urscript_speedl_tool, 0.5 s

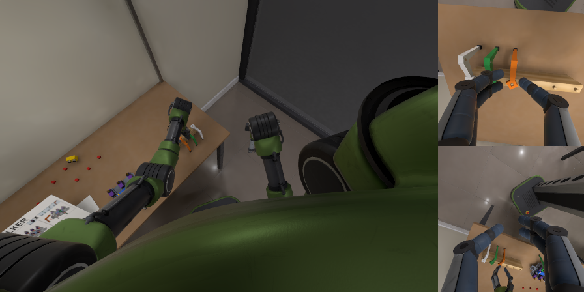R 144 687 289, 2 99 -13, -15 -12 -98, 25, tips 0 -22 146, 12 21 147, -12 21 147. L -200 875 403, 4 100 5, -68 6 -73, 25, tips 0 22 146, 12 -20 147, -12 -21 147. Base. Camera 1006, 0 93 38, 100 0 0

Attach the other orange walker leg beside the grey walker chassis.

speedl(in_tool([0.000, 0.001, 0.000, 0.00, 0.00, 0.00]), a=5) # right
rq_move(204) # right
set_thumb([0.000, 0.000, 0.000]) # right
set_index([0.000, 0.000, 0.000]) # right
set_middle([0.000, 0.000, 0.000]) # right
speedl(in_tool([0.001, 0.002, 0.029, -0.01, 0.00, 0.00]), a=5) # left
rq_move(205) # left
set_thumb([0.000, 0.000, 0.000]) # left
set_index([0.000, 0.000, 0.000]) # left
set_middle([0.000, 0.000, 0.000]) # left
set_base([0.000, 0.000, 0.000])
